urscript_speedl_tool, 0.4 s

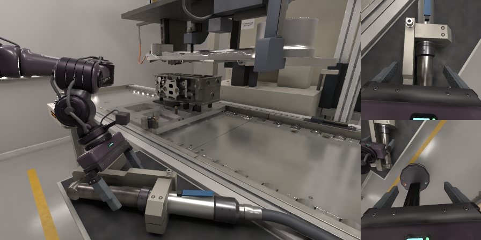R -287 13 167, 0 100 0, -2 0 -100, 110. L -127 288 359, 49 86 -12, -24 0 -97, 110. Camera 357, 0 33 94, 100 1 0

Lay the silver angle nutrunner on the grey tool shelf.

speedl(in_tool([-0.001, 0.001, 0.000, 0.00, 0.00, 0.00]), a=5) # right
rq_move(0) # right
speedl(in_tool([-0.008, -0.001, -0.138, 0.00, 0.00, 0.00]), a=5) # left
rq_move(0) # left
